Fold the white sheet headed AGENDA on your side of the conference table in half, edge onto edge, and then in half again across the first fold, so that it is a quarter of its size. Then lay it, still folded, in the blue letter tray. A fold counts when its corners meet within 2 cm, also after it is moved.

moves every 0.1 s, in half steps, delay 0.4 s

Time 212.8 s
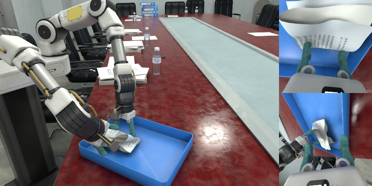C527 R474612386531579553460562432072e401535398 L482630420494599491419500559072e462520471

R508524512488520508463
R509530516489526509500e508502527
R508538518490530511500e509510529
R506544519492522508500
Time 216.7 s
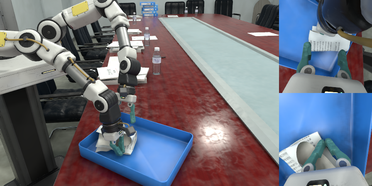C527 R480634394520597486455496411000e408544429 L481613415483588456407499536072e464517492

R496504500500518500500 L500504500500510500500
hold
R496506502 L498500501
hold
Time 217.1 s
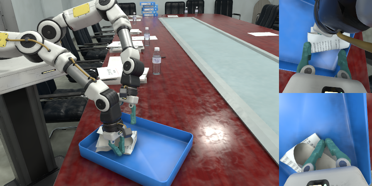C527 R480634394517597483440497420000e407546430 L481614415478588459411499546072e466520493

hold
hold
hold
hold
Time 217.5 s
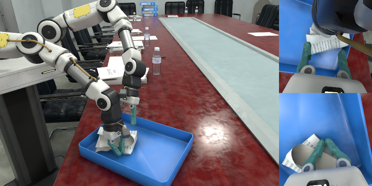C527 R480634394516597481434496425000e407547431 L482614415476588460414499550072e466522492

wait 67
L492506497496486500500
L489512494490472502500
L486514493489466505500
L486516493489466505500
L489522496495470502500
L494530501502474499500
L501536506505488498500
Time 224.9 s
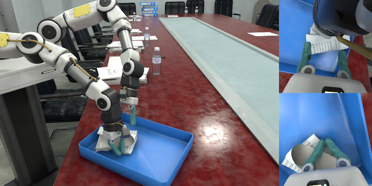C527 R480634394516597481434496425000e407547431 L481615415479587455409500542072e466521493

L505536511509502496500
L508530518512512497500
L510522522514518496500
L512518523514520496500
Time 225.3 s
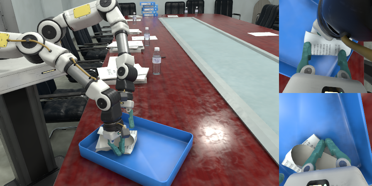C527 R480634394516597481434496425000e407547431 L479619414488585448402499522072e466521493

L514516522515520495500
L513518520515518493500
L510518517515516493500
L511518515515514493500
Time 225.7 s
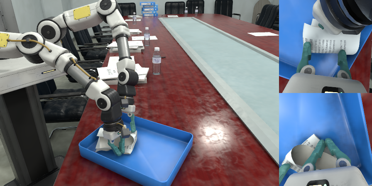C527 R480634394516597481434496425000e407547431 L481625417487588455404500527072e466523490

L510516513513514494500
L507512510509510496500
hold
hold
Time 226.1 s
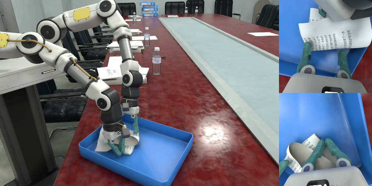C527 R480634394516597481434496425000e407547431 L484629421485593466408500539072e467524487

hold
hold
L496510502507500497500
L498520505515500493500
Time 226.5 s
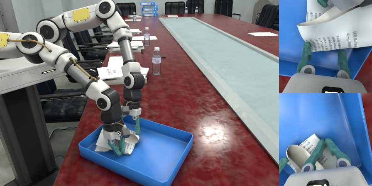C527 R480634394516597481434496425000e407547431 L485631423486595473411500546072e466525484

L499522503517500490500
L501520502516500491500
L498512501510500493500
L498508501505500498500
hold
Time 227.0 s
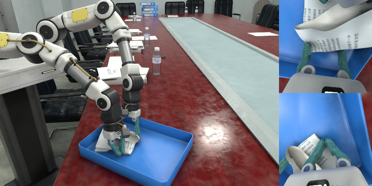C527 R480634394516597481434496425000e407547431 L485633424488597479411499546072e466524481

hold
hold
hold
hold
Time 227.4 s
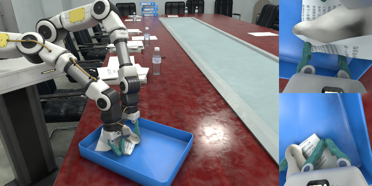C527 R480634394516597481434496425000e407547431 L485634423493598484411501545072e464523475

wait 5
L497480499491500509500
L495454494480498513488
L492432488472494515500
L488428483471490513468
L487440480473488512500
L486460478478488510460
L486474478482490508462
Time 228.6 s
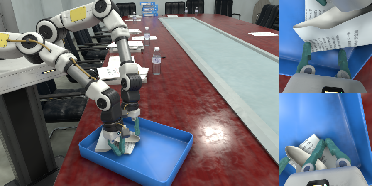C527 R480634394516597481434496425000e407547431 L485630423489597478411500545072e465522480

L486478478482490508466
L485490476484486507500
L482504475485484507500
L485508481491488504500
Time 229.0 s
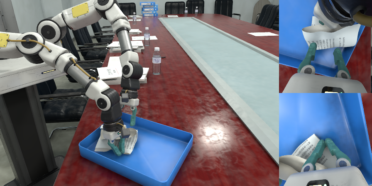C527 R480634394516597481434496425000e407547431 L483618419484591461408500538034e465518491

hold
hold
hold
hold
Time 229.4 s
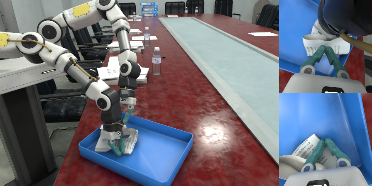C527 R480634394516597481434496425000e407547431 L480616415484585450405499530000e465520494

L501520508504490498500
L502536514507482497500
L499540513509486496500
L500534511510496498500
L503526512512504497500
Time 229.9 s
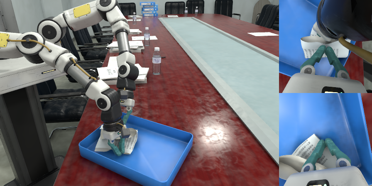C527 R480634394516597481434496425000e407547431 L479617414484584448404499527000e466521494

L505522515514510496500
L507518516515514495500
L508518518515516495500
L512520521517518495500
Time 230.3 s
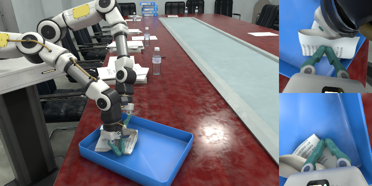C527 R480634394516597481434496425000e407547431 L480624416490587452402500519000e466521490

L512522521519520494500
L511524519521518493500
L508524514520514491500
L505516506515508493500
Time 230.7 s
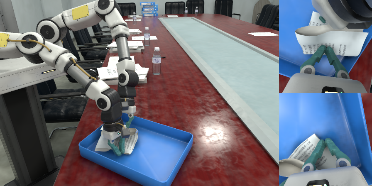C527 R480634394516597481434496425000e407547431 L481627419489591461404500528000e466521486

hold
hold
L498500501
hold
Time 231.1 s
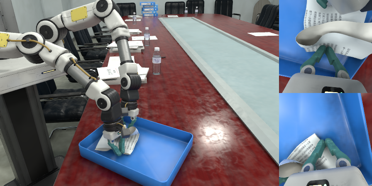C527 R480634394516597481434496425000e407547431 L484632423489596475408499539000e465522480

hold
hold
L498504501505494498500
L498508501511488495500
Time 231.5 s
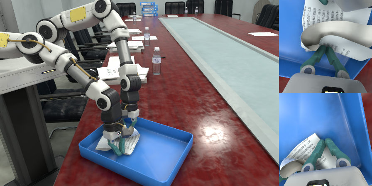C527 R480634394516597481434496425000e407547431 L484633423490597478409500540000e465522478

L498510501513484494500
L500510500513482494500
L500508500513486494500e489498470
L500506500512492497516e491500475
L498502501
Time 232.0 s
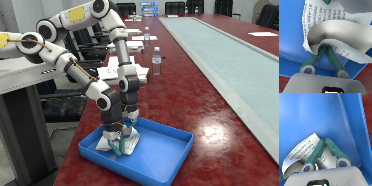C527 R480634394516597481434496425000e407547431 L484634423493598483406500534000e463521473

L498500501502500499532
L498500501502500499500
L498500501
hold
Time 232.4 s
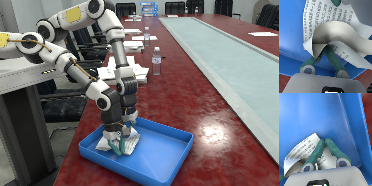C527 R480634394516597481434496425000e407547431 L485634423497599489404500527000e461520469

L496504502500500500518
hold
L494506501
hold
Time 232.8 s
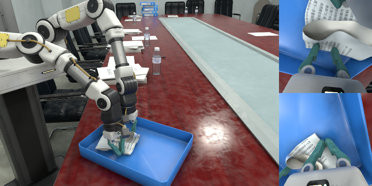C527 R480634394516597481434496425000e407547431 L485634423497599490404500527030e461519468

L496506500501500502516
hold
L496508502500500500513
L496508502
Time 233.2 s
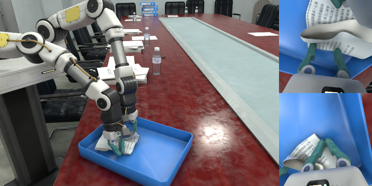C527 R480634394516597481434496425000e407547431 L485634423498599490404500527047e461519468

hold
hold
L497504499
hold
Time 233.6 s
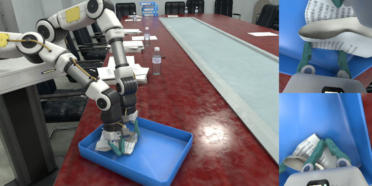C527 R480634394516597481434496425000e407547431 L485634423497599490404500527071e461520467

hold
hold
hold
L497500499501500513500
L497496499501498526500
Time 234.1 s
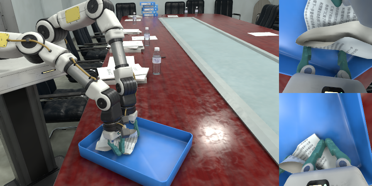C527 R480634394516597481434496425000e407547431 L484634423497599490404500527072e461520467

R498506501 L498494501501496532500
L497492499499496533500
L498494496498490529500
L499494494496484526500
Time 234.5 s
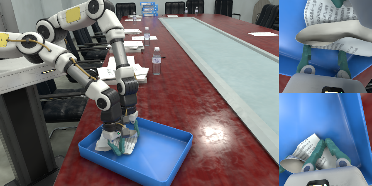C527 R480634394516597481434496425000e407547431 L484634423493599491404496527072e461520468

L499496494497482523500
L499496494496480521500
L499500492494478511500
L499504492495476502500
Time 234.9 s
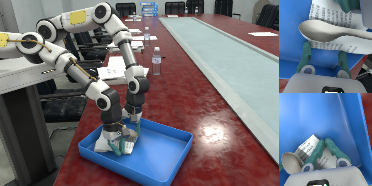C527 R480634394516597481434496425000e407547431 L484632423474596489405476522072e465527474

L497506493496476495500
L497506493495478494500
L498508495497484488500
L497510497499494483500
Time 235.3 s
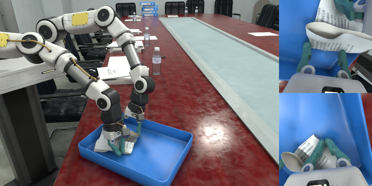C527 R480634394516597481434496425000e407547431 L485631421466592482406467510072e466530476

L497512499501498478500
L497512499503500477500
L497512499504502479500
L499514498504502479500
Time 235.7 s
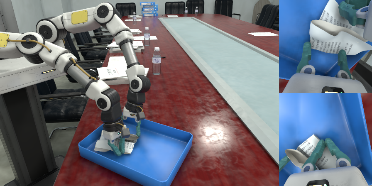C527 R480634394516597481434496425000e407547431 L485631420475594476403474498072e466527477

L500514500503502477500
L500514500504502479500
L498510501502502486500
hold
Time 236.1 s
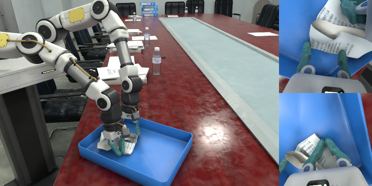C527 R480634394516597481434496425000e407547431 L484633420489597478401489499072e464522473

hold
hold
hold
hold
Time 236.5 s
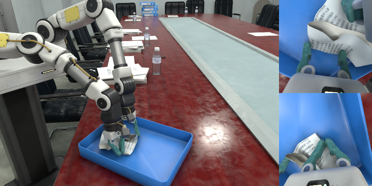C527 R480634394516597481434496425000e407547431 L484634420501598480400501500072e460519467

R498506501515500500500 L497494497496500500500
R501506502530500500500 L495482494489500500500
R501504502539504494500 L492464486483508501500
R501502502537508490500 L490452483478516501500
R499502503536510486500 L491442484477524502500
R499500503536510486500 L492436488479528503500
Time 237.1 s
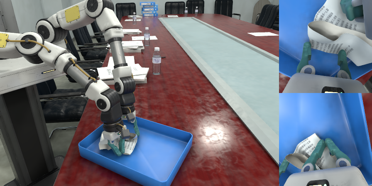C527 R480634394516598487434501425000e407547430 L484633420500598478400500500072e460518468

R498498501536512486500 L498428501487532501500
R499496498535510485500 L503424516496534500500
R498484495528500483500 L511428535504536498500
R493470490519488485515e490476458 L518442545508534499500e494486527
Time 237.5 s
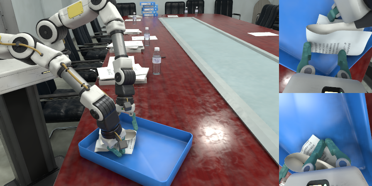C527 R480634395523597510432523431000e407545420 L482623417495594465401500512072e462515478

R489458485512480488500e490468463 L515464535508522499500e494490527
R484454483511480491530
R483450481509480491500
R482450480509480491540
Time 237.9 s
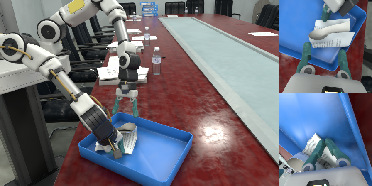C527 R480632394533590529433544440000e406543412 L484609421488593466406500534072e461510489

R483452481510478493523
R484458483510480493527
R486460482510480493500
R486462484510482493500
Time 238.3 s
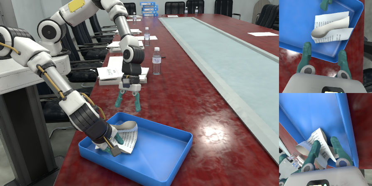C527 R478622390534585540445553435037e404536405 L485606424486594469409500540072e460508493

R489474490507488497500
R494490496504494498500
R498500501
hold
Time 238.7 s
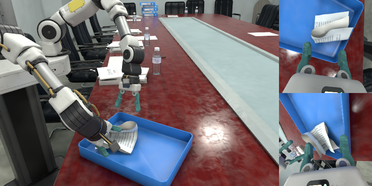C527 R475614387532580550457559432072e402533401 L485606424486594469409500540072e460508493

hold
hold
hold
L483518497491490504500
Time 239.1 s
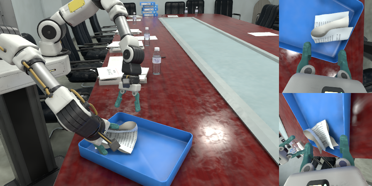C527 R474611386531579553461562432072e401534399 L485606424486594469409500540072e460508493

L471534493481482506500
L467542490477474508500
L471542489478472505500
L478546486480472504500
L485548485482472504500
L491546484490482502500
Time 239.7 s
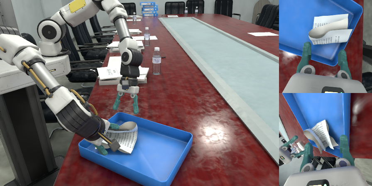C527 R474611386531579553461562432072e401534398 L483609423486592463406500535072e461510494

L494540481500492500500
L496526476510498498500
L493516470518500496500
L492512466524500496500
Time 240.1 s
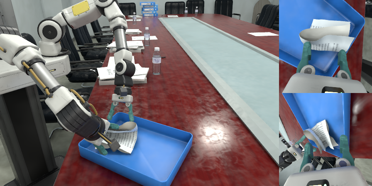C527 R474611386531579553461562432072e401534398 L479618420491585448401500516072e464517497

L491514465527500497500
L493518466527500497500
L493522470524500496500
L494516481516500497500
